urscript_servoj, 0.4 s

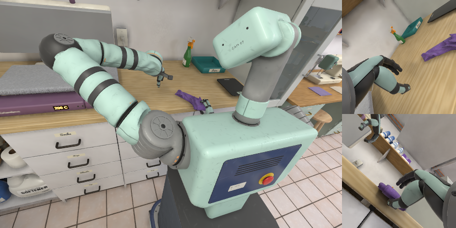R joints 34 48 -76 127 -48 -102 131, 431 -126 607, 96 7 -26, 26 1 97, 42, tips 13 11 104, 17 66 105, 3 67 105. L joints 119 73 -100 126 73 -52 86, 509 109 728, 19 -9 -98, -88 43 -21, 38, tips 13 -14 104, 18 -64 105, 3 -65 106. Torso joints 209. Base. Camera -159 299 1133, 69 -29 -66, -28 -95 13
servoj([0.5902, 0.8431, -1.3274, 2.2183, -0.8402, -1.7841, 2.2842]) # right
rq_move(121) # right
set_thumb([0.013, 0.011, 0.104]) # right
set_index([0.017, 0.066, 0.105]) # right
set_middle([0.003, 0.067, 0.105]) # right
servoj([2.0764, 1.2789, -1.7529, 2.1956, 1.2699, -0.9058, 1.4932]) # left
rq_move(135) # left
set_thumb([0.013, -0.014, 0.104]) # left
set_index([0.018, -0.064, 0.105]) # left
set_middle([0.003, -0.065, 0.106]) # left
set_torso([0.209])
set_base([0.000, 0.000, 0.0000])

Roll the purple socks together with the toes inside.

servoj([0.6029, 0.8447, -1.3385, 2.2205, -0.8270, -1.7986, 2.2898]) # right
rq_move(163) # right
set_thumb([0.013, 0.018, 0.105]) # right
set_index([0.017, 0.060, 0.105]) # right
set_middle([0.003, 0.058, 0.105]) # right
servoj([2.0732, 1.2772, -1.7536, 2.1950, 1.2657, -0.9054, 1.4950]) # left
set_torso([0.210])
set_base([0.000, 0.000, -0.0001])
